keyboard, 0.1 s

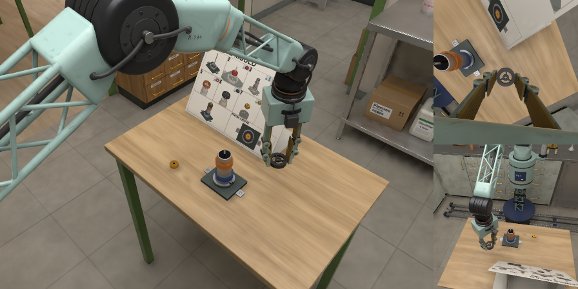R 192 773 751, 2 100 1, 99 -2 15, 55. Camera 897, 0 69 72, 100 0 0

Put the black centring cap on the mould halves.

> a13 r10 e2 x8
